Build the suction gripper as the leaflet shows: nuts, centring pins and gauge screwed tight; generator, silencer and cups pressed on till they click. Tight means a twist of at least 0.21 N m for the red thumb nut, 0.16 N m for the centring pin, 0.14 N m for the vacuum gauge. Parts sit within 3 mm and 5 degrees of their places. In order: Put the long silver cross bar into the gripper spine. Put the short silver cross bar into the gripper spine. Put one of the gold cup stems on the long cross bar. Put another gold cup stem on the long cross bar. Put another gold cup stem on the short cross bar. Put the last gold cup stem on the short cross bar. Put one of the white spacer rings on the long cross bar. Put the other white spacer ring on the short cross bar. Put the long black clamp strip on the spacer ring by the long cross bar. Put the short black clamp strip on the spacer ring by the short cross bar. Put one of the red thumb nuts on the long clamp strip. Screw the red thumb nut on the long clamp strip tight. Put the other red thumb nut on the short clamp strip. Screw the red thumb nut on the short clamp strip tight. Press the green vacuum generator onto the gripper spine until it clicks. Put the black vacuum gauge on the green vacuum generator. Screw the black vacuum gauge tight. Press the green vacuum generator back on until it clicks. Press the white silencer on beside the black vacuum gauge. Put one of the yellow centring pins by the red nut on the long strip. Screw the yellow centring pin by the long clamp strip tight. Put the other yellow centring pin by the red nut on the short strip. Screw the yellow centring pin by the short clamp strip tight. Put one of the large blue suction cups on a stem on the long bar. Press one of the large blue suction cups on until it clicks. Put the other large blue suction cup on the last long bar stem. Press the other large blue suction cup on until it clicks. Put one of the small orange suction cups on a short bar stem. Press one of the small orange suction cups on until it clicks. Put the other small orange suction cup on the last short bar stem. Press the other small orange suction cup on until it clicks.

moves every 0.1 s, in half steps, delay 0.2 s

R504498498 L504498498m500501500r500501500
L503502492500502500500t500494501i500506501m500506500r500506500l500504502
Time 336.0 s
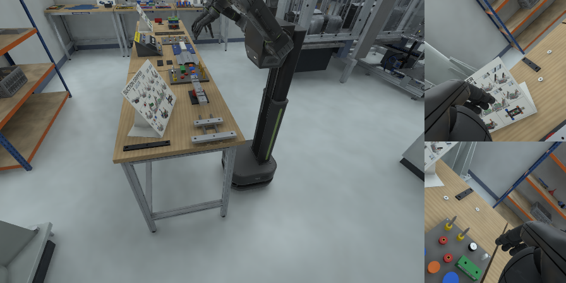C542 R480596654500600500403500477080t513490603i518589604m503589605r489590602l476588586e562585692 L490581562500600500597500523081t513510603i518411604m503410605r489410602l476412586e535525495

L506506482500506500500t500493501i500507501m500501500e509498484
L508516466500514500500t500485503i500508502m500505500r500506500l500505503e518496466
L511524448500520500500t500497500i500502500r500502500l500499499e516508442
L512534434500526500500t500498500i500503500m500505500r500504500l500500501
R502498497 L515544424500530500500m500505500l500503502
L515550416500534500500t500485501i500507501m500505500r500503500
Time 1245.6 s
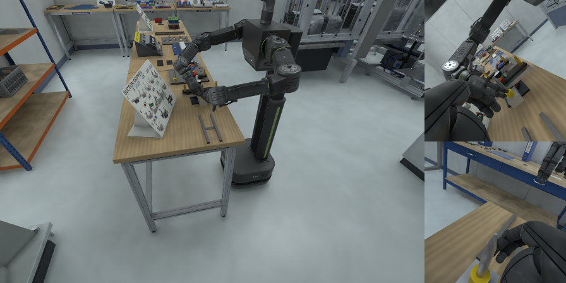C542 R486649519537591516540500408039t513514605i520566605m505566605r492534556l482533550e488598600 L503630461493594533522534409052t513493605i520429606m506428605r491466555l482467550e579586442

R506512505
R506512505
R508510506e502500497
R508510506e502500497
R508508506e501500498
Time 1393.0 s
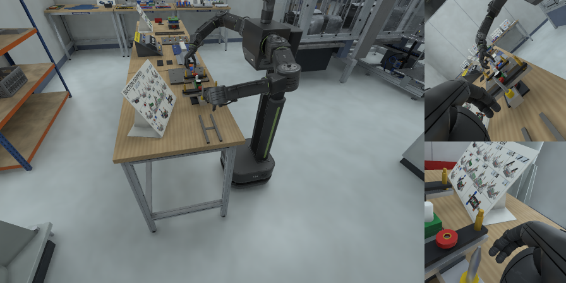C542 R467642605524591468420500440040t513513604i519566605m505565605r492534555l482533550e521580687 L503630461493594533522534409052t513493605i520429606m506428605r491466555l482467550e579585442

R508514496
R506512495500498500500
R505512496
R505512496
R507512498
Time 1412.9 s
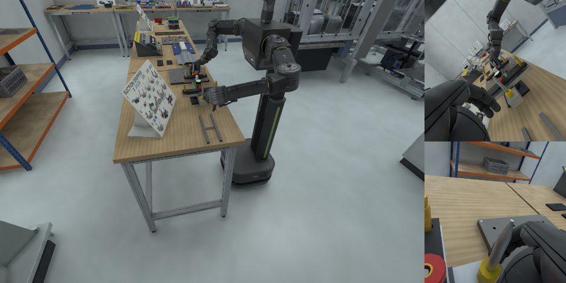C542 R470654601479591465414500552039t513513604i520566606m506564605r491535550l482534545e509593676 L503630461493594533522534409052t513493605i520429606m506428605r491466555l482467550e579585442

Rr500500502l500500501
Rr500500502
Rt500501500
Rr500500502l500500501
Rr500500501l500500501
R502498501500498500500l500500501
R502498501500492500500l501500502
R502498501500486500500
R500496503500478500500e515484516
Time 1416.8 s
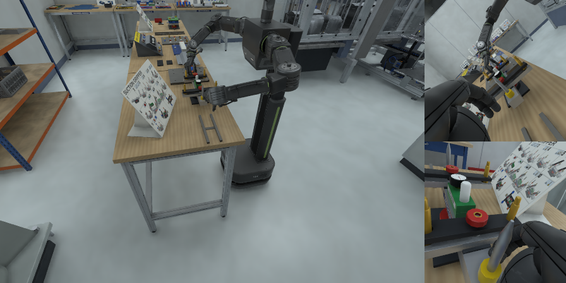C542 R470654601535591478447500415039t513513604i520565606m505565605r492534555l482533550e513586681 L503630461493594533522534409052t513493605i520429606m506428605r491466555l482467550e579585442

hold
hold
hold
R500500503
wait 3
Rt500503500i500497500m500497500
R500498500t500505500i500494500m500495500
Rt500505500m500495500
Rt500504500i500494500m500495500
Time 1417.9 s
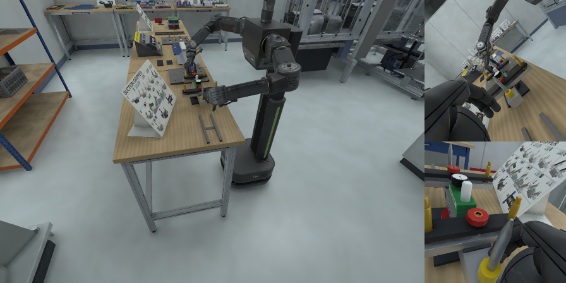C542 R470654601535591478447500415035t513515605i520563606m505563606r492534555l482533550e513586681 L503630461493594533522534409052t513493605i520429606m506428605r491466555l482467550e579585442

Rt500504500i500494500m500494500
Rt500504500i500494500m500494500
Rt500504500i500499500m500494500
Rt500505500i500500499m500500499
Rt500504499i500494499m500496499
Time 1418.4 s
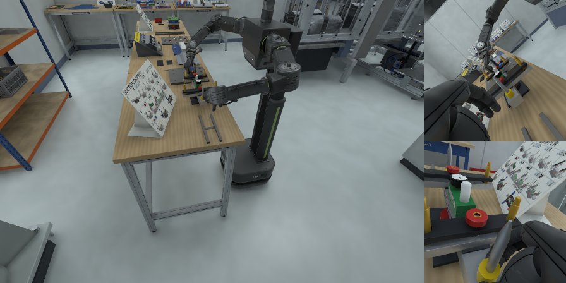C542 R469654601535591478447500415023t513521605i520558606m505556606r492534555l482533550e513586680 L503630461493594533522534409052t513493605i520429606m506428605r491466555l482467550e579585442

Rt501515495i499488497m500491496r500500498l500500498
Rt502524491i498483495m499485494
Rt503527489i497482494m499484493r500500497
Rt503528489m499484493l500500498
Rr500500498
R503500502502506501500r500500498l501500498
R503500502502512501500r500500498l501501498
R503500502500516500500
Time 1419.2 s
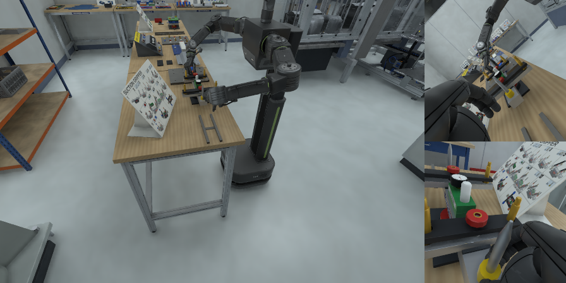C542 R469654601535591478447500415019t512523604i520555606m504555605r492534552l482533547e513586681 L503630461493594533522534409052t513493605i520429606m506428605r491466555l482467550e579585442

R503498502500518500500r500500498l500500498
R503498502500518500500
R503498502500520500500
R503498502500520500500r500501498l500501499
R503498502500520500500
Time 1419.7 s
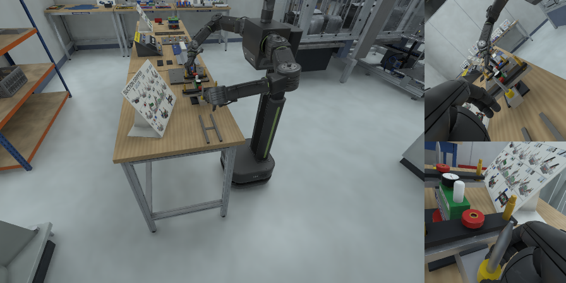C542 R470654601532591474437500422019t512523604i520555606m504555605r492534549l482534544e515585682 L503630461493594533522534409052t513493605i520429606m506428605r491466555l482467550e579585442

R503500502500518500500e504488505
R503498502499518502500
R503500502500518500500
R503500502500520500500
R505500504500520500500
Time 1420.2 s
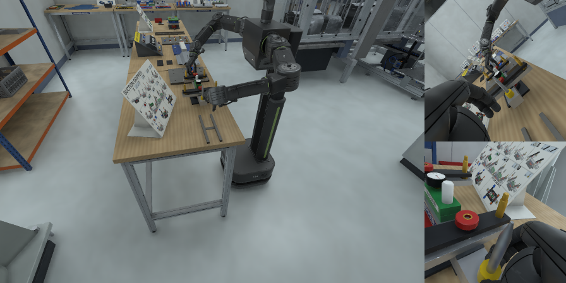C542 R470654601527591470427500432019t511523604i520555606m504555605r492535548l482535544e517583684 L503630461493594533522534409052t513493605i520429606m506428605r491466555l482467550e579585442

R503500502500520500500t506528488r500501499l500501499
R503500502500518500500
R503500502500518500500
R503498502500518500500
R503498502499518502500
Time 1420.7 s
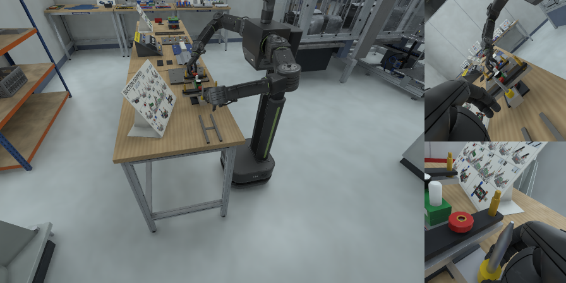C542 R470654601523591467418500443019t511524604i521555606m504555605r492535547l482536543e518583685 L503630461493594533522534409052t513493605i520429606m506428605r491466555l482467550e579585442

R503498502499516502500
R503500502500512500500t508527488i497482493r499501500
R503500502500508500500
R502500501498508499500
hold
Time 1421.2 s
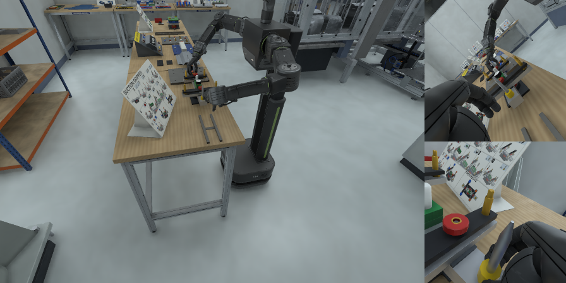C542 R470654601519591464412500452018t510524604i521555606m504555605r491536547l482536543e519584685 L503630461493594533522534409052t513493605i520429606m506428605r491466555l482467550e579585442

R502498501500508500500
R503498502500508500500t510527489
R504498501500508500500
R504498501500506500500
R504498501500506500500
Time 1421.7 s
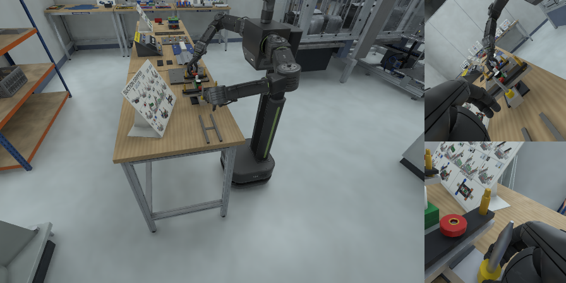C542 R470654601517591463410500457018t510524603i522554606m504555605r491536547l482536543e520584686 L503630461493594533522534409052t513493605i520429606m506428605r491466555l482467550e579585442

R503498502500506500500
R503498502499508502500
R503498500500500500500t511527489i495481493
hold
hold
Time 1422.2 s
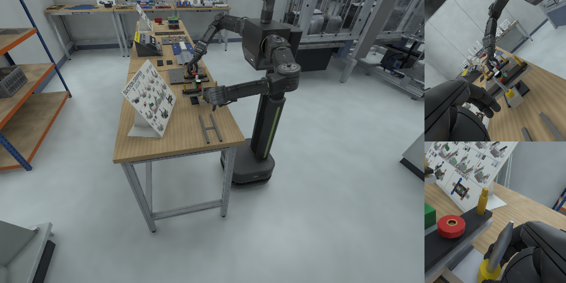C542 R470654601516591463408500461018t510524603i522554606m504555605r491536547l482536543e521585686 L503630461493594533522534409052t513493605i520429606m506428605r491466555l482467550e579585442

hold
hold
hold
R503498502500504500500t512528488i496481492
R503498502500506500500
R503498502500508500500
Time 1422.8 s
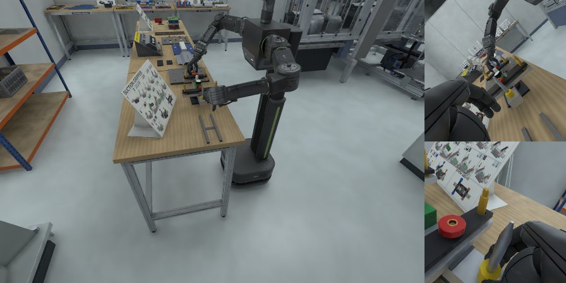C542 R470654601516591463409500459018t511524604i521555606m504555605r491536547l482536543e520584686 L502630461493594533522534409052t513493605i520429606m506428605r491466555l482467550e579585442

R504498501500508500500
R504498501500510500500
R504498501500510500500
hold
hold
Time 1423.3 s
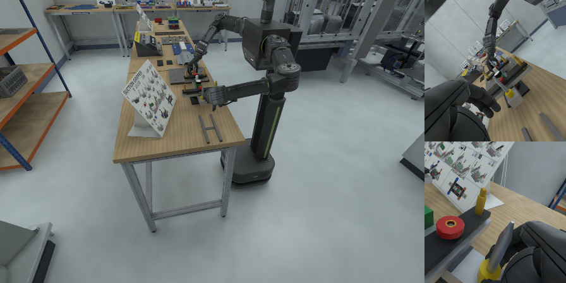C542 R470654601514592462407500464019t511524604i520555606m504555605r491536547l482536543e521585686 L502630461493594533522534409052t513493605i520429606m506428605r491466555l482467550e579585442

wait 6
Rt513528488
hold
hold
hold
hold
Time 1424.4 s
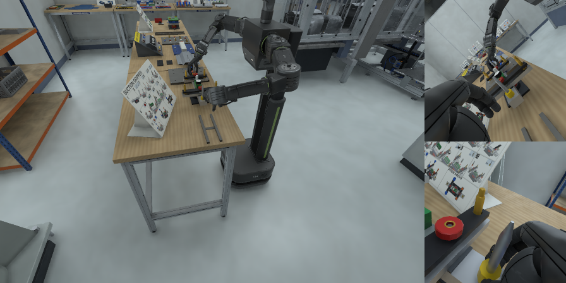C542 R470654601514591462406500465019t511524604i520555606m504555605r491536547l482536543e521585686 L502630461493594533522534409052t513493605i520429606m506428605r491466555l482467550e579585442

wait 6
Rt509519494i498486495m501490496
Rt502504499i499497499m500497499
Rt500499500i500501500m500501500
Rt500499500i499501500m499501500
Rt501498500i500501500m500502500
Rt501498500i500502500m500502500
Rt501493500i500507499m501506499r500500501l500499501
Rt501489500i499513498m501513499r500500503l501498503
Rt501485500i500515499m501516499r500499503l501498505
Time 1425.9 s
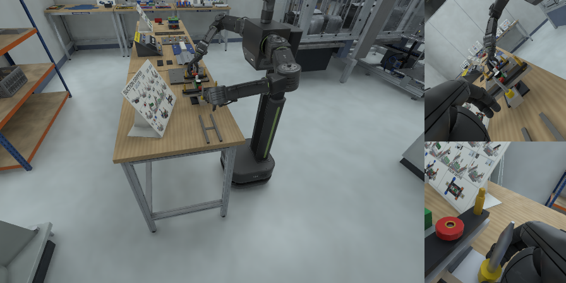C542 R470653601514591462406500466025t512521604i520559606m504559606r491536547l482536543e521585686 L503630461493594533522534409052t513493605i520429606m506428605r491466555l482467550e579585442

Rt500485501i500514500m501515500r500498506l500499503
Rm501508500
Rt500494500r500500503l500500501
Rr500500502
Rl500500501
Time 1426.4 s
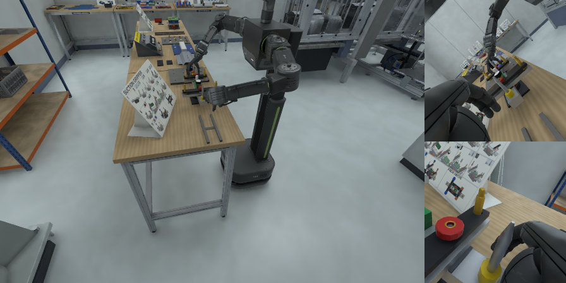C542 R470653601514591462406500466063t512502605i520578605m505577605r491534554l482534547e521585686 L503630461493594533522534409052t513493605i520429606m506428605r491466555l482467550e579585442

Rl500500501
Rl500500501
Rl500500501
Rl500500501
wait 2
R501490506l501500501
R497482510
R496474519
R495472526
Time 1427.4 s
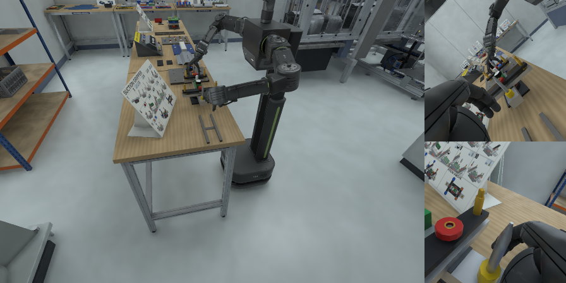C542 R470652601514592462406500466064t512501604i520578605m505577605r491534555l482533550e522585687 L503630461493594533522534409052t513493605i520429606m506428605r491466555l482467550e579585442

R496476532503494502500l500499500
R496484535509488504500
R498490536517480508500
R501492536523474510500
R502494537523470512500
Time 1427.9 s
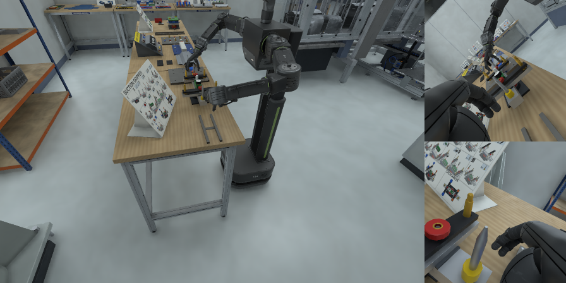C542 R469648608514593467408500461064t512501604i520578605m505577605r491534555l482532550e526583689 L503630461493594533522534409052t513493605i520429606m506428605r491466555l482467550e579585442

R505498536523468512500
R506500535522468514500
R506506535521470516500
R508510533521470516500
R509516532520470517500
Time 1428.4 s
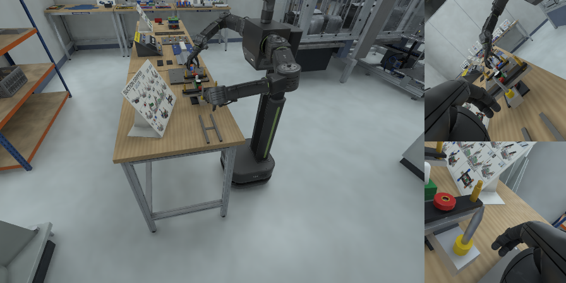C542 R469648616509599486420499441064t512501604i520578605m505577605r491534555l482532550e530583691 L503630461493594533522534409052t513493605i520429606m506428605r491466555l482467550e579585442

R508522529516470515500
R508528523513472512500
R504532518508476509500
R503532512505480504500
R501530508502486501500
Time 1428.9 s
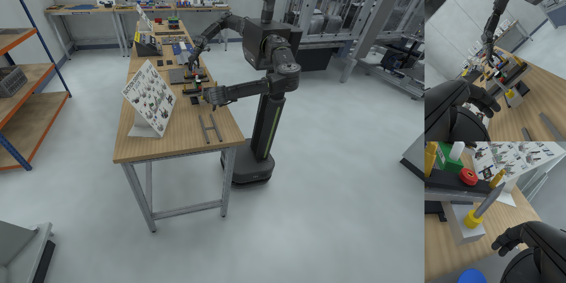C542 R470653622501600499434499425064t512501604i520578605m505577605r491534555l482532550e532584692 L503630461493594533522534409052t513493605i520429606m506428605r491466555l482467550e579585442

R502526504502490501500
R503518502
hold
hold
R502498501
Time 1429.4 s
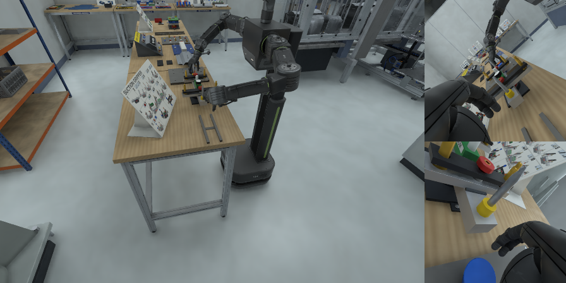C542 R470658623500600500440500420064t512501604i520578605m505577605r491534555l482532550e531585691 L503630461493594533522534409052t513493605i520429606m506428605r491466555l482467550e579585442

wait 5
R503498500
hold
hold
hold
R500504500
R500508500
R500514500
R500518503
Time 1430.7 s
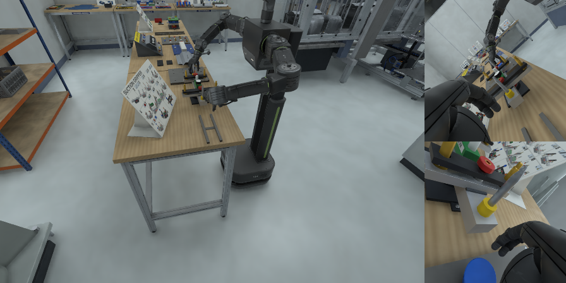C542 R470658623500600500440500420064t512501604i520578605m505577605r491534555l482532550e530585691 L503630461493594533522534409052t513493605i520429606m506428605r491466555l482467550e579585442

R500524503
R500528500
R500526500
R500522500
R502518501
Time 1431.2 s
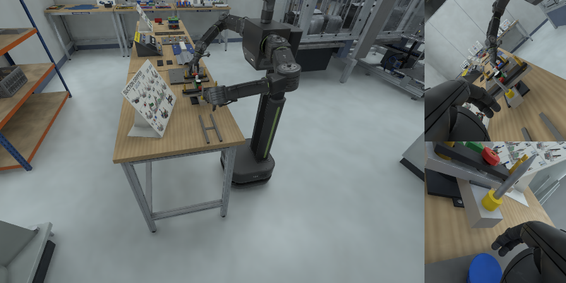C542 R469663623500600500440500420064t512501604i520578605m505577605r491534555l482532550e528585690 L503630461493594533522534409052t513493605i520429606m506428605r491466555l482467550e579585442

R503512500
R503506500
hold
R502500501
hold
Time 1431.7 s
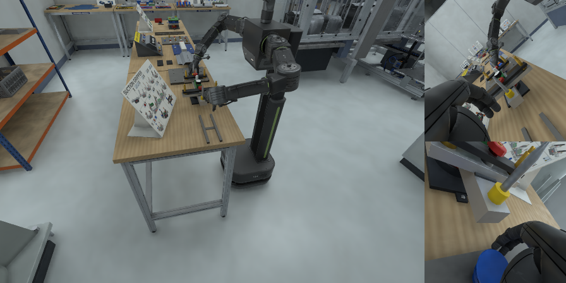C542 R469667623500600500440500420064t512501604i520578605m505577605r491534555l482532550e527586689 L503630461493594533522534409052t513493605i520429606m506428605r491466555l482467550e579585442

hold
Rt500504500i500498500m500497500
Rt500506500i500495500m500495500
Rt500506500m500495500
Rt500506500i500495500m500495500
Rt500505500i500495500m500495500
Rt500505500i500495500m500495500
Rt500505500i500495500m500495500
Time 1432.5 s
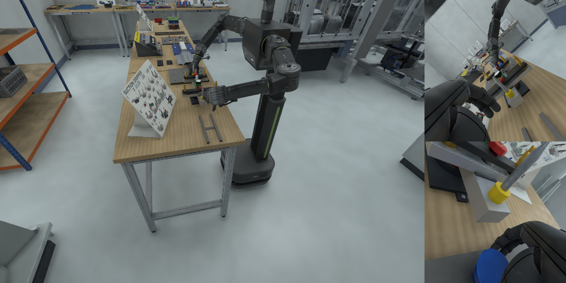C542 R469667623500600500440500420051t513508604i520572605m505571605r491534555l482532550e527586689 L503630461493594533522534409052t513493605i520429606m506428605r491466555l482467550e579585442

Rt500504500i500495500m500495500
Rt500504500i500495500m500495500
Rt500504500i500495500m500495500
Rt500504500i500495500m500495500
Rt500499500i500495500m500500501
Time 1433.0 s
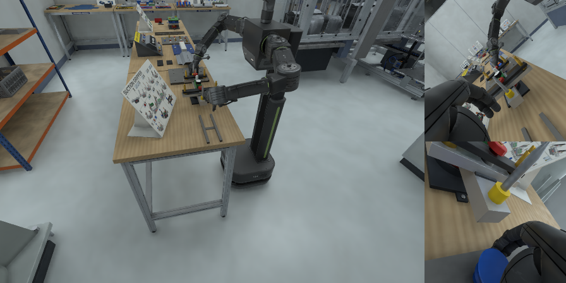C542 R469667623500600500440500420037t513514604i520565605m505564605r491534555l482532550e527586689 L503630461493594533522534409052t513493605i520429606m506428605r491466555l482467550e579585442

Rt500501500i500499500m500499500
Rt500506499i500498499m500497499
Rt501512498i500496499m500495498r500500498l500500498
Rt501510498i500496499l501500498
Rt501510499i499495500m500495499r500500498
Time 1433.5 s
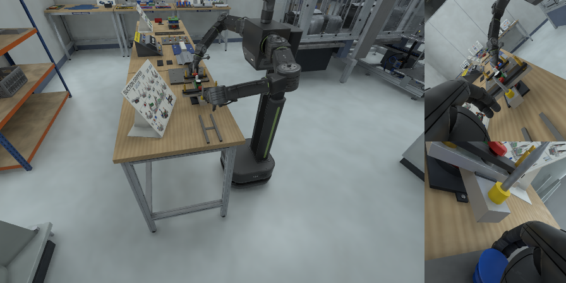C542 R469667623500600500440500420033t512516604i520562605m505562605r491534555l482532550e527586689 L503630461493594533522534409052t513493605i520429606m506428605r491466555l482467550e579585442

Rr500500498l501501498
Ri499495499r500500498
Rr500500498l500500498
Rr500500498l500500498
Rt501510498m500495498r500500498
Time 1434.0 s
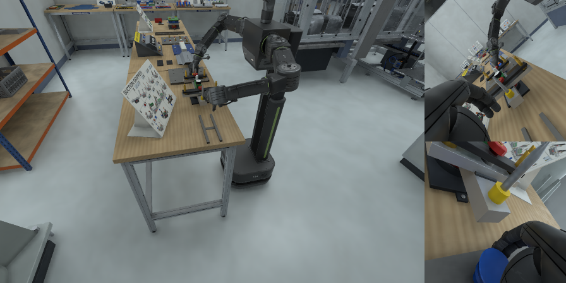C542 R469667623500600500440500420033t513516604i520561605m505562605r491534552l483533546e527586689 L503630461493594533522534409052t513493605i520429606m506428605r491466555l482467550e579585442

Rt501511498m500494498r500500498l500500498
Rr500501498l500501498
Ri499494499r500501498
Rt501511498
Rt501512498r500501499l500501499
R502498501r500501499
R502494501
R502492501r500501499
R504488501
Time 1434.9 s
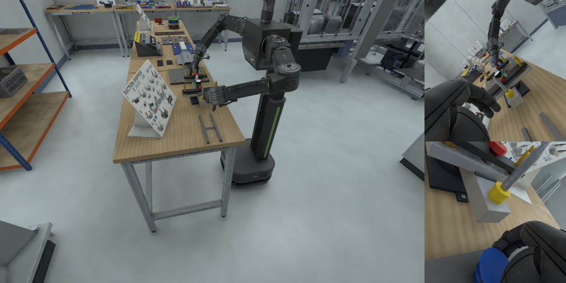C542 R469666623500600500440500420032t513516604i520561605m505562605r492536547l482535543e527586689 L503630461493594533522534409052t513493605i520429606m506428605r491466555l482467550e579585442

R504486501t501513497m500493498
R502482501
R502476501
R502470501
R503466500498498499500
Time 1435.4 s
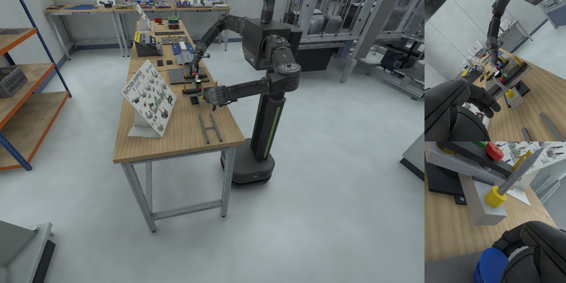C542 R470663623500600500440500420032t513517604i520561605m505561605r492536547l482535543e528585690 L503630461493594533522534409052t513493605i520429606m506428605r491466555l482467550e579585442

R503466500
R503468500
R502470501500500500500
hold
R502490501
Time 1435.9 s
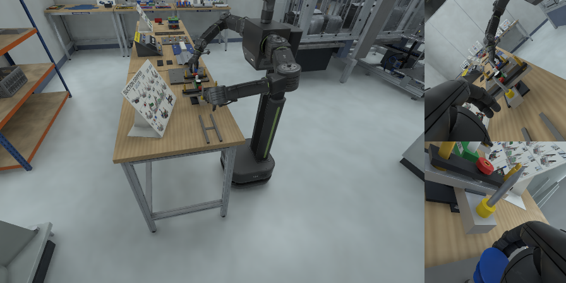C542 R470656623500600500440500420032t513517604i520561605m505561605r492536547l482535543e531584691 L503630461493594533522534409052t513493605i520429606m506428605r491466555l482467550e579585442

hold
hold
hold
R502484501
R502466501
R499440502
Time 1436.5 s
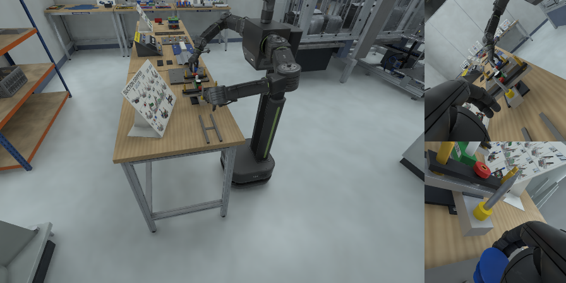C542 R470655623500600500440500420032t513517604i520561605m505561605r492536547l482535543e532584692 L503630461493594533522534409052t513493605i520429606m506428605r491466555l482467550e579585442

R499424502
R492408497
R486398489
R471396468500496500500
R460402450500494500500
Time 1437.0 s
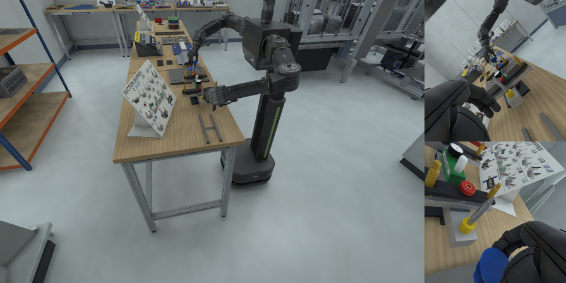C542 R468639623500600500440500420032t513517604i520561605m505561605r492536547l482535543e534583693 L503630461492594533522534409052t513493605i520429606m506428605r491466555l482467550e579585442

R455424434500492500500e424468461
R459448424501490498500
R470468410501488498500
R480478397502486497500
R485484384505484496500
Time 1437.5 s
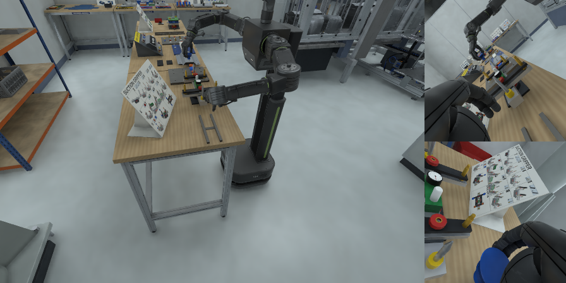C542 R459623609501600500446501416032t513517604i520561605m505561605r492536547l482535543e519577685 L502630461493594533522534409052t513493605i520429606m506428605r491466555l482467550e579585442

R488484373505484496500
R492488371502488497500e415470406
R498492373501492498500e426472405
R503498380t500512498i500493499e437476408
R506500382500498500500e444484405
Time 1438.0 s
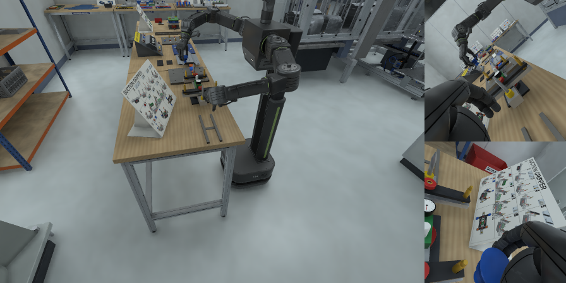C542 R456621582504600504454506411032t513517604i520561605m505561605r492536547l482535543e500570667 L502630461493594533522534409052t513493605i520429606m506428605r491466555l482467550e579585442

R506498382e450486403
R507500380e456488399
R508502383e462492397
R511506386e468496399
R513510392e474500401
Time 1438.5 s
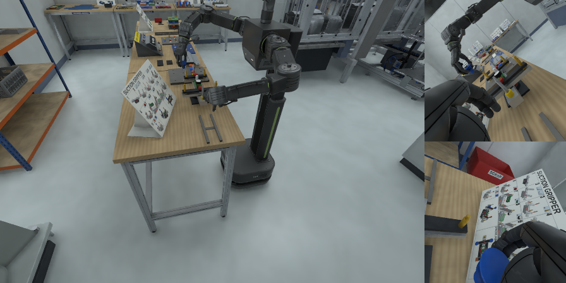C542 R457621556505600505455506411031t512517604i521561605m506561605r492536547l482535543e489567645 L503630461493594533522534409052t513493605i520429606m506428605r491466555l482467550e579585442

R514512398e480504403
R512524411e485512414
R510536427e489520424
R507540448
R505538466
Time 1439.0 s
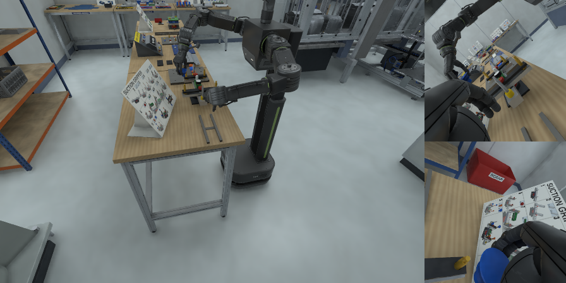C542 R459625534505600505455507411031t512517604i521561605m506561605r492536547l482535543e485568626 L503630461492594533522534409052t513493605i520429606m506428605r491466555l482467550e579585442

R505524484
Rt502513498m499494499
hold
hold
hold
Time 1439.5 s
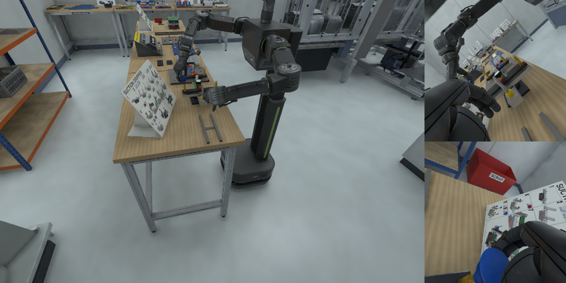C542 R460630530505600504455506411031t513517604i521561605m505561605r492536547l482535543e485570621 L503630461492594533522534409052t513493605i520429606m506428605r491466555l482467550e579585442

hold
hold
hold
R501498506
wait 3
R503500502499500502500
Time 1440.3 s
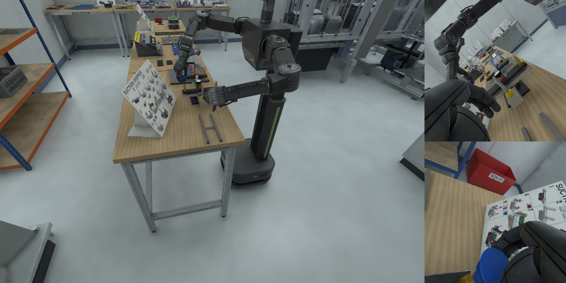C542 R460630530504600504455506411031t513517604i521561605m505561605r492536547l482535543e485570621 L503630461493594533522534409052t513493605i520429606m506428605r491466555l482467550e579585442

R503500502496500505500
R505502504494500505500
R508504503491500508500
R509506504491500508500
R508506503490500510500
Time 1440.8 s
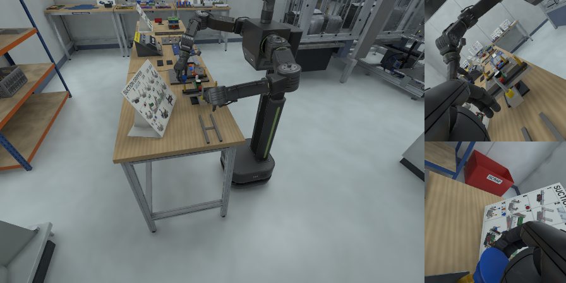C542 R460630530502600501455502411031t513517604i521561605m505561605r492536547l482535543e485571623 L503630461493594533522534409052t513493605i520429606m506428605r491466555l482467550e579585442

R506504505491500508500
R506502505
R505500504496500502500
hold
hold
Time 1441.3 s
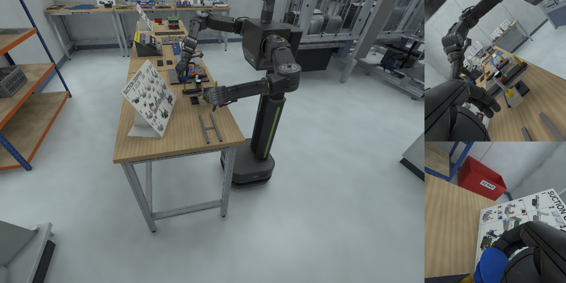C542 R461631530496600496455495411031t513517604i521561605m505561605r492536547l482535543e485571625 L503630461493594533522534409052t513493605i520429606m506428605r491466555l482467550e579585442

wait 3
R502500504
hold
R503502502
R503502502
R503504502
R503504502i498493499m501494498
R503504502
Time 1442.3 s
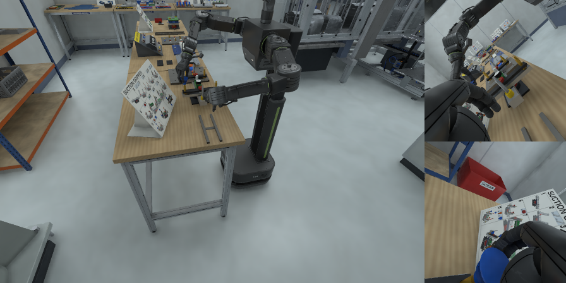C542 R461632530496600495455494411031t513517604i521561605m505561605r492536547l482535543e485572625 L503630461493594533522534409052t513493605i520429606m506428605r491466555l482467550e579585442

R503504502
R503506502
R502506504
R502506504
R502498504
